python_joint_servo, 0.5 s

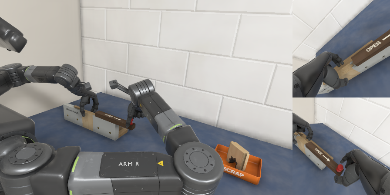R joints 105 61 -78 118 -98 62 -131, 497 -158 122, 0 30 -95, 95 29 9, 30, tips 15 16 125, 15 78 126, 6 43 74, -10 40 66, -21 39 60. L joints 106 34 -82 116 63 -94 79, 500 88 87, -1 3 -100, -100 -1 1, 47, tips 15 -16 124, 24 -77 125, 6 -77 125, -10 -41 65, -21 -39 58. Torso joints 181. Base. Camera -100 -565 498, 81 46 -35, 52 -85 7
right.servo_j([1.831, 1.065, -1.360, 2.066, -1.704, 1.084, -2.281])
right.gripper.move(0.030)
right.move_thumb(0.015, 0.016, 0.125)
right.move_index(0.015, 0.078, 0.126)
right.move_middle(0.006, 0.043, 0.074)
right.move_ring(-0.010, 0.040, 0.066)
right.move_little(-0.021, 0.039, 0.060)
left.servo_j([1.857, 0.595, -1.434, 2.021, 1.108, -1.638, 1.374])
left.gripper.move(0.047)
left.move_thumb(0.015, -0.016, 0.124)
left.move_index(0.024, -0.077, 0.125)
left.move_middle(0.006, -0.077, 0.125)
left.move_ring(-0.010, -0.041, 0.065)
left.move_little(-0.021, -0.039, 0.058)
torso.move(0.181)
base.move(0.000, 0.000, 0.000)

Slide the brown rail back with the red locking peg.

right.gripper.move(0.029)
right.move_index(0.015, 0.077, 0.126)
right.move_middle(0.006, 0.043, 0.075)
left.servo_j([1.888, 0.793, -1.369, 2.002, 1.189, -1.578, 1.185])
left.move_index(0.024, -0.076, 0.125)
left.move_little(-0.021, -0.039, 0.060)
